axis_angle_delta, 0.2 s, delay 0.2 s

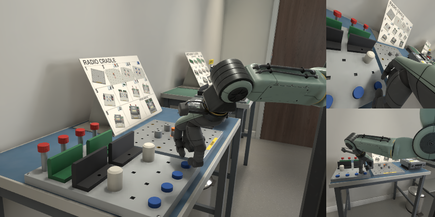R 387 -154 857, 0 0 -100, -9 -100 0, 18, tips 22 31 129, 23 82 130, 8 52 90, -13 48 79. Base. Camera 737 384 1157, -44 -87 -24, -90 44 5

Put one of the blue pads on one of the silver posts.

position: 0.0 0.0 -1.7; rotation: 0.02 0.22 -0.97 0.5; gripper: 1.1; thumb: 0.0 0.5 0.0; index: 0.0 -0.5 0.0; middle: 0.0 0.0 0.0; ring: 0.0 0.0 0.0
base: 0.0 0.0 0.0
